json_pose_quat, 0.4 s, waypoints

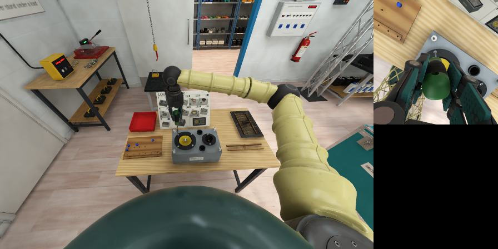R 647 8 317, 0 0 -100, 25 -97 0, 30. Base. Head -5 48. Camera 129 -8 810, 67 -6 -74, -9 -100 0
{"arm": {"position": [0.647, 0.008, 0.317], "rotation": [0.002, 0.992, 0.129, -0.001], "gripper": 0.030}, "base": [0.000, 0.000, 0.000], "head": [-0.087, 0.838]}

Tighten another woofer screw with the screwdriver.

{"arm": {"position": [0.644, 0.011, 0.317], "rotation": [0.003, 0.853, 0.522, -0.003], "gripper": 0.000}, "head": [-0.074, 0.837]}
